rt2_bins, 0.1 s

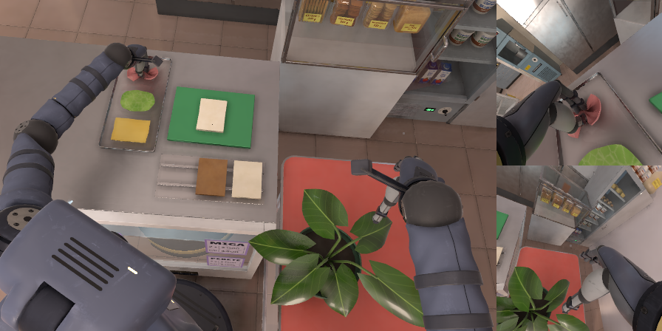R 497 -293 412, 0 0 -100, 100 0 0, 96, tips 15 -12 123, 21 106 124, 4 106 125, -13 107 122, -28 104 102. L 669 500 18, 1 0 -100, -89 -45 -1, 4, tips 15 -34 123, 23 -53 125, 6 -53 124, -10 -40 63, -21 -39 57. Base. Camera 110 -158 1072, 39 16 -91, 52 -85 7

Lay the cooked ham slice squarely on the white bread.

0 128 128 128 128 128 128 0 128 128 128 128 128 128 128 128 128 128 128 128 128 128 128 128 128 128 128 128 128 255 127 133 130 129 126 129 128 126 129 128 128 128 128 128 128 128 128 128
